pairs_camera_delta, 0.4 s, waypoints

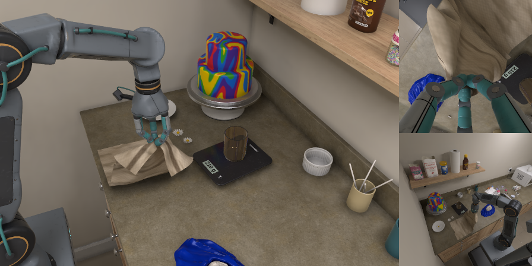R -120 16 973, 1 81 59, 79 -37 49, 0, tips 0 -4 148, 3 5 149, -11 5 147. Camera 844, 1 -78 -62

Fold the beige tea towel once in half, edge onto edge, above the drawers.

position x=+34 y=-1 z=-93 rotation rx=+2.4 ry=+9.0 rz=+8.0 grip=+40 thumb thumb_x=+0 thumb_y=+29 thumb_z=-21 index index_x=-33 index_y=-23 index_z=-33 middle middle_x=+32 middle_y=-17 middle_z=-27
